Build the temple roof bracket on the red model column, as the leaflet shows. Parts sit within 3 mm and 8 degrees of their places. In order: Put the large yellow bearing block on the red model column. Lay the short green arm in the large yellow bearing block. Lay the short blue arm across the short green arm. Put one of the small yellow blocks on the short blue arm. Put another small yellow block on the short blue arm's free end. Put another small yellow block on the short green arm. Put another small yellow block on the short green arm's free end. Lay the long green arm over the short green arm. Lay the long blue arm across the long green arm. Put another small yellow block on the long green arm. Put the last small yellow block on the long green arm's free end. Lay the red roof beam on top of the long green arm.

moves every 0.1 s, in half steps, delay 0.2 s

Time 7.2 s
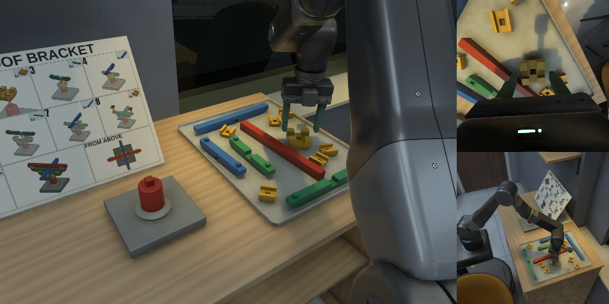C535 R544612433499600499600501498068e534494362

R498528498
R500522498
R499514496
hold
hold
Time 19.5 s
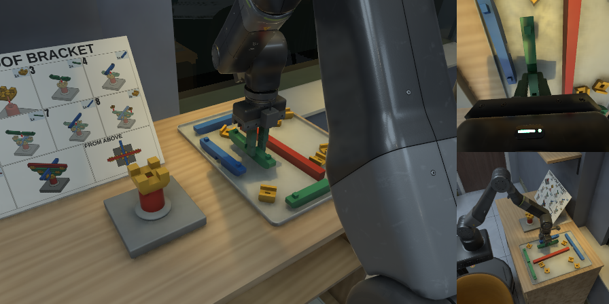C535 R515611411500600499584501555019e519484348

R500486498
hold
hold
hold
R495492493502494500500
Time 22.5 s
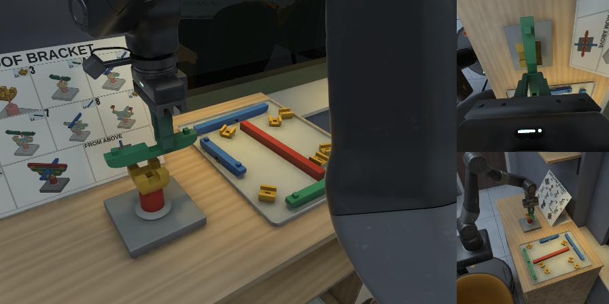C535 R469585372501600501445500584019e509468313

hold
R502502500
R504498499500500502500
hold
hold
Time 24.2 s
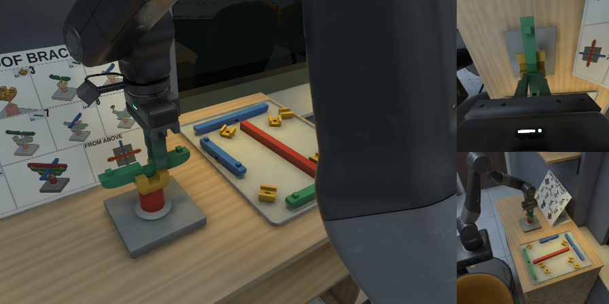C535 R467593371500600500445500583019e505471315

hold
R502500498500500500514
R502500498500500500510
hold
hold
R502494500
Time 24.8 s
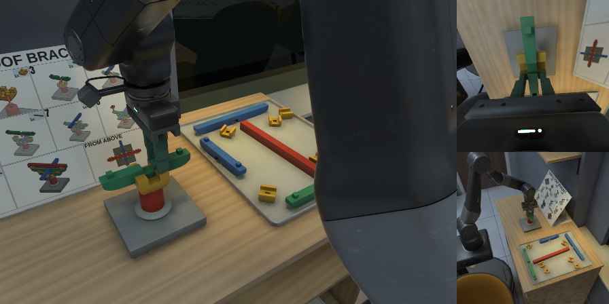C535 R467593371500600501445500583033e505471315

R502486500
R502474500
R500460500
R505458509500504500503
R513466525500510500500
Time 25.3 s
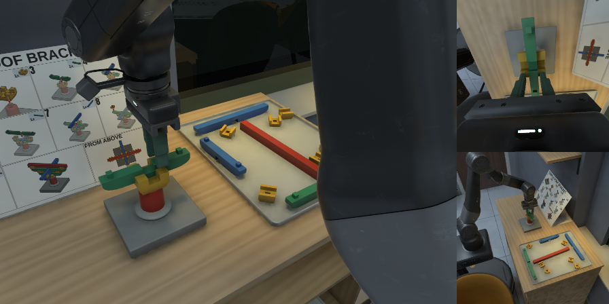C535 R467588371500600501445500583029e507469313

R519480536500520500500
R521488540500530500500
R521494540500536500500
R521498538500538500500
R521502538500536500500
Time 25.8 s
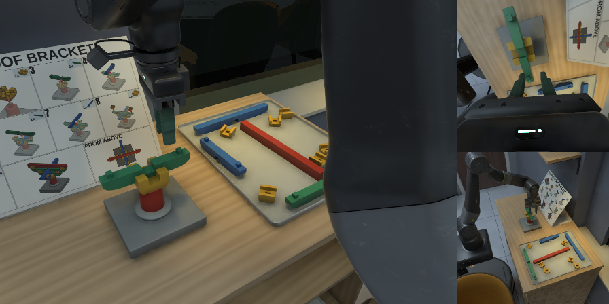C535 R472583380500600500464500593032e510469316

R523504537500536500500
R523506539500538500500
R523508537500538500500
R521510538502538500500
R521514536502538500500
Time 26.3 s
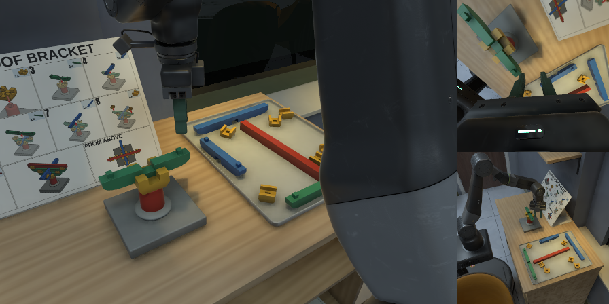C535 R477584391500600499499501600032e510472323

R521516536500536500500
R519516536500536500500
R519518534500538500500
R519518534500538500500
R518518528500532500500
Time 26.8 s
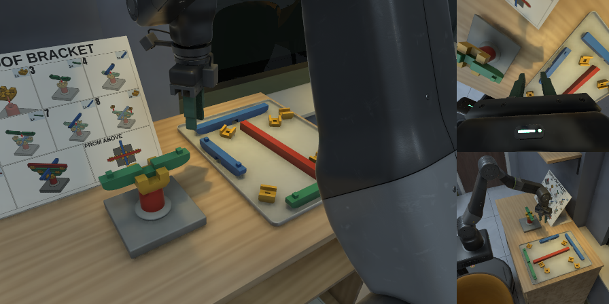C535 R483589401500600499534500594032e509476331

R513514521502524500500
R512512519502522500500
R513514525500528502500
R514520528500534502500
R514526530500536500500
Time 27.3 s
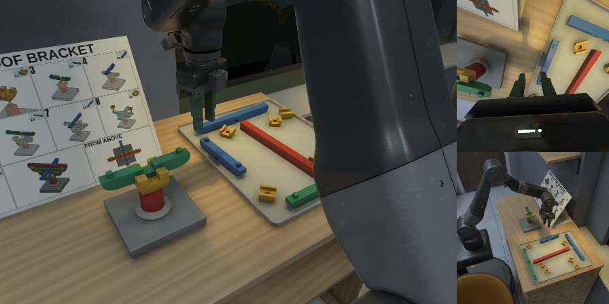C535 R486593409500600500558501582032e509480338

R514528528500536500500
R516530528502532500500
R515536526502522500500
R511546525500510500500
R508546517
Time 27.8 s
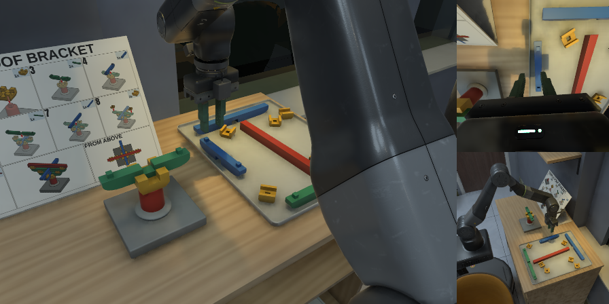C535 R490602417500600500579500561032e509486346

R505534505
R502516500
R500506498
hold
hold
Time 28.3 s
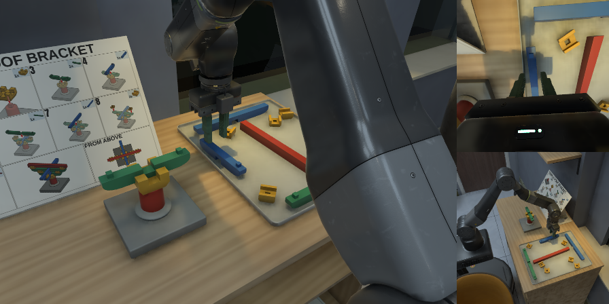C535 R491610419500600500580501560032e507491351

hold
R502506498
R502516498
R500528498
R499532496
R500530498
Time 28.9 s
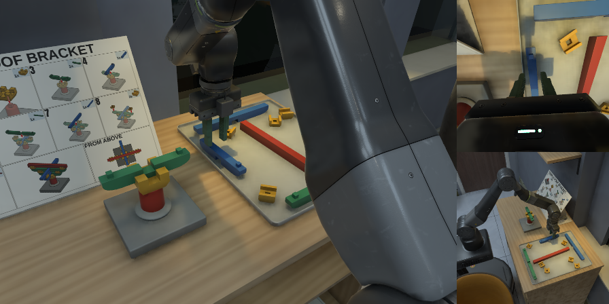C535 R491614419500600500580501560032e506492353

R502520498
R502508500502500500500
hold
R500500498
R500500498500500500478
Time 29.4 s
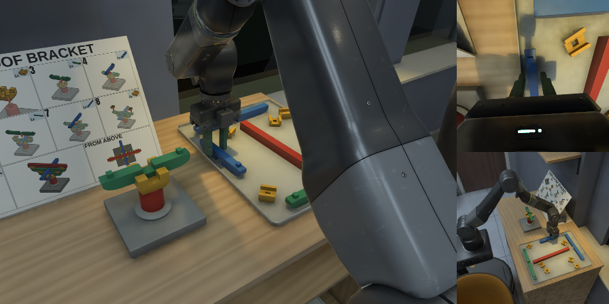C535 R491618419500600500580500560032e505495354

hold
hold
hold
hold
hold
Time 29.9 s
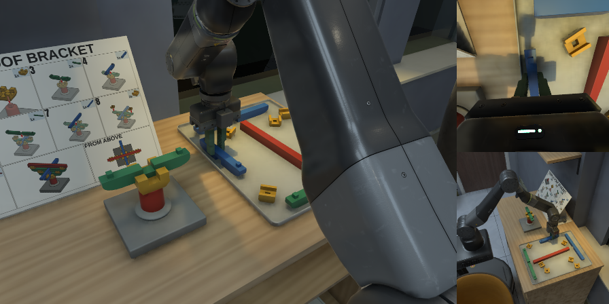C535 R491619419500600500580500560019e505495355

R500496498
R500492498
R500486498
R502474498
R502462498
R502456498
R500458500
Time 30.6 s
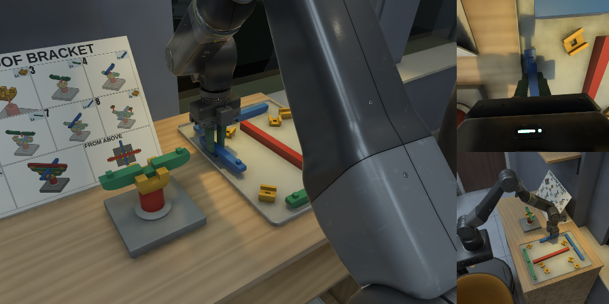C535 R491615419500600500580500560019e507492352

R500468500
R502480498
R502490498
hold
hold
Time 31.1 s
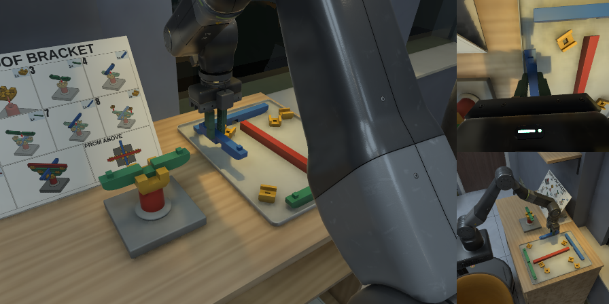C535 R491607419500600500580500560019e508489349

R495492493
R490482487
R485470478
R478460467500502500500
R468446456
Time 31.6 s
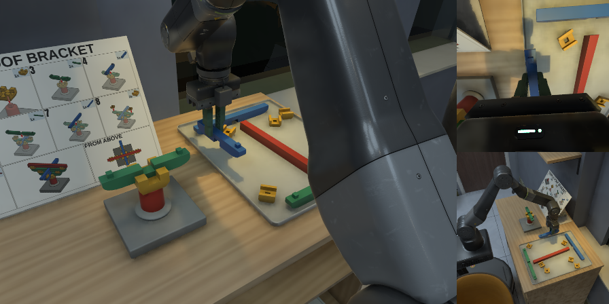C535 R490603417500600500580500560019e508486347

R463438444500502500500
R460432437498502500500
R457432431498504500500
R452440428
R450450424500502500500
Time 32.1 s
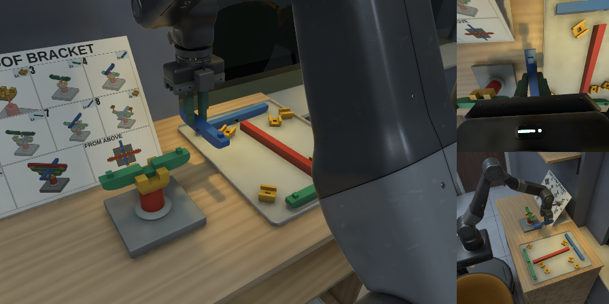C535 R479587402500600500581500558019e508476331

R448466422500502500500
R447482420498504500500
R450498422
R455510429500502500500
R467520448
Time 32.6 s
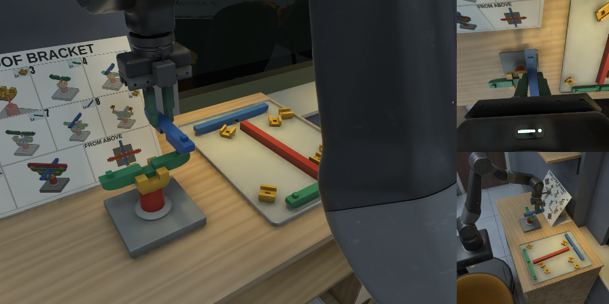C535 R465580381500600500583500556019e507470316

R480526468
R490526485
R497520494
hold
R502502500
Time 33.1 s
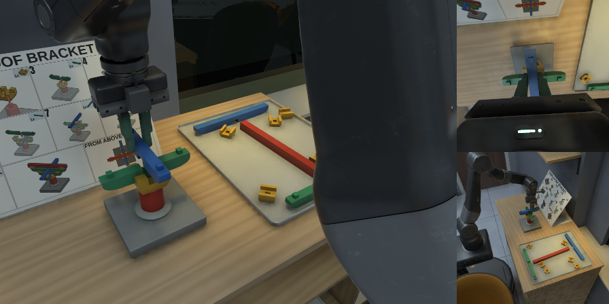C535 R459586373500600500583500556019e504471314

hold
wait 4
R504498499
hold
hold
hold
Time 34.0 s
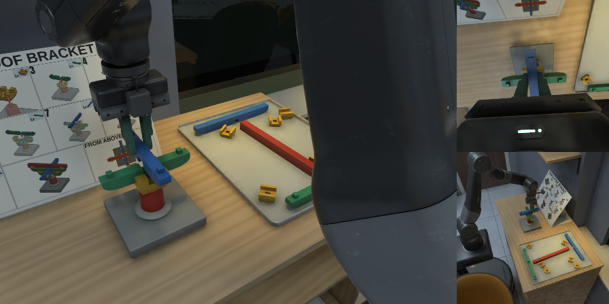C535 R460587373500600500583500556019e503471315

R502504500
R500512500
R500516498
R500516498
R502514498
R504512498
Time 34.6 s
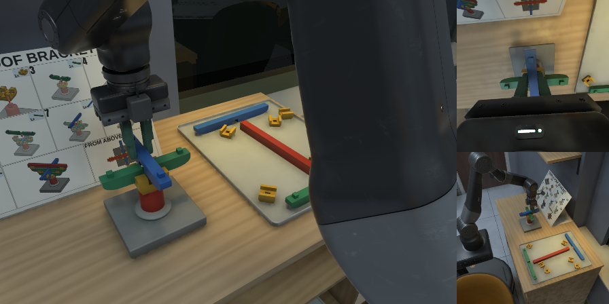C535 R459590373500600500583500556019e502472316

R504512498
R502512500
hold
hold
R502500498500502500500
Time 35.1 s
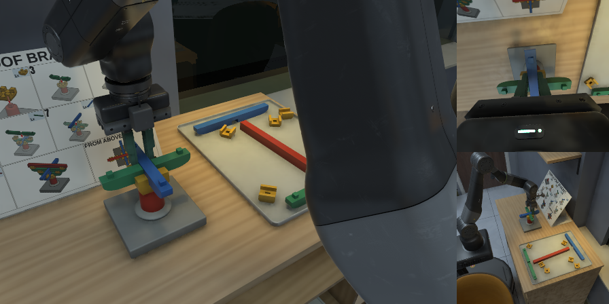C535 R460593373500600500583500556019e500473317

hold
hold
R502500498500500500514
R502500498500500500510
hold
hold
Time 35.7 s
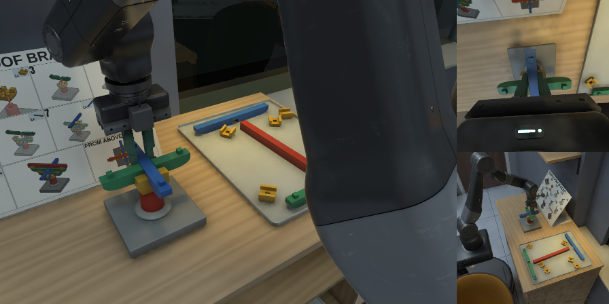C535 R460593373500600500584500555022e501473317

R502498500
R502490500
R502478500
R502464502
R505458505500500500517
R516464518500502500500
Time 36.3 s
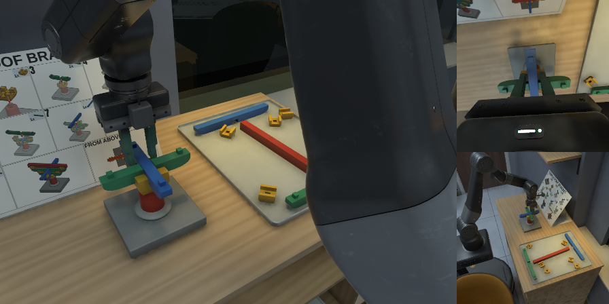C535 R460590373500600500584500555029e502472316

R531474536500504500500
R548484558500510500500
R562492575500516500500
R569498580500518500500
R571500580500518500500
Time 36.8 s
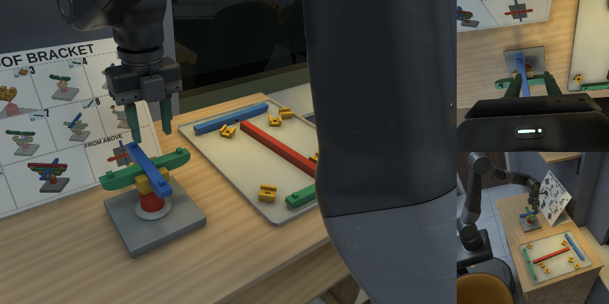C535 R468583384500600500586500550046e507471320

R571504578500518500500
R573504577502518500500
R573508577502518500500
R571512578500518500500
R569518580500518500500
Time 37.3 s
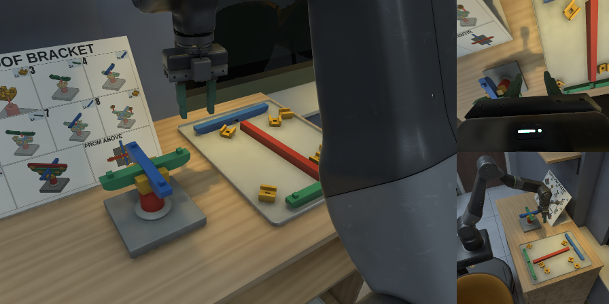C535 R487584406500600500594500535046e513476333

R569518580502518500500
R569522578502518500500
R569526578502518500500
R569528578502518498500
R568528576500518498500
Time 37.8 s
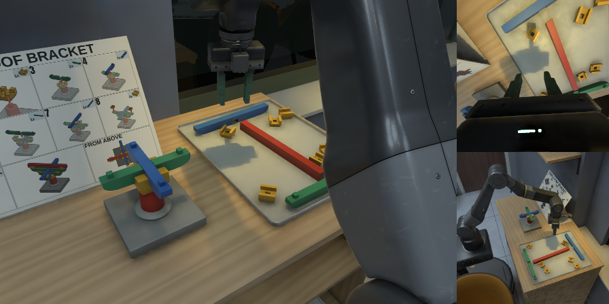C535 R505589428499600500598501518046e518486350

R568530576500518500500
R566534576502518500500
R562540573502518500500
R557544563502514500500
R543548549502508500500
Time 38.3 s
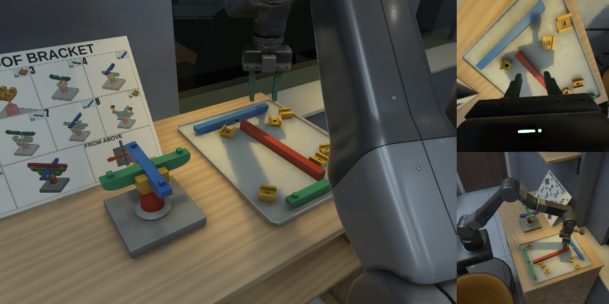C535 R524598449500600499600500501046e525502367

R526546531
R510536515
R502522504
R498510498
hold
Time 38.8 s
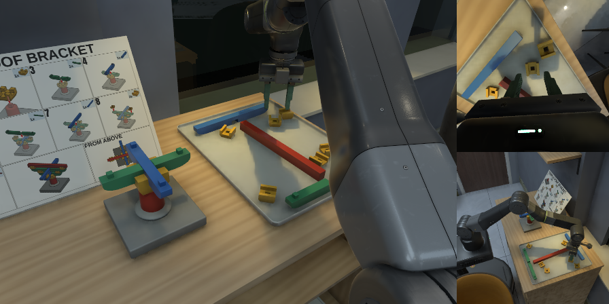C535 R532610459500600500600500496046e528513375

hold
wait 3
R498498496
hold
hold
hold
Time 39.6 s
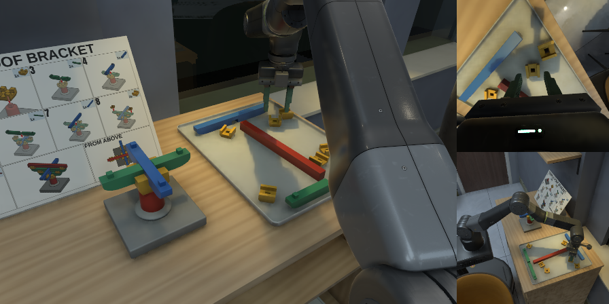C535 R532611459500600500600500496046e528513375

R500504498
R500514498
R498526498
R498532498
R500528498
R500520498
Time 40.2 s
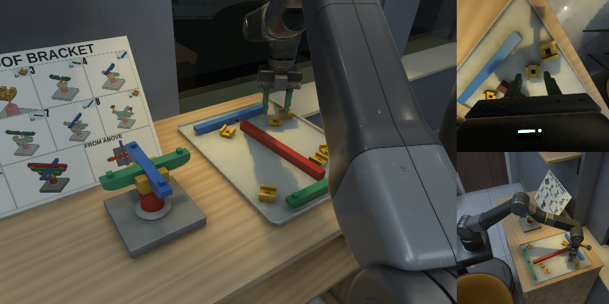C535 R531615459500600500600500496046e527515377

hold
hold
R500498498500500500477
hold
hold
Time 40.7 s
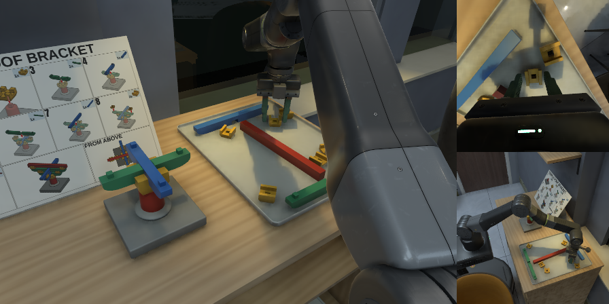C535 R531619459500600500600500496046e527517377

hold
hold
hold
hold
R500492498
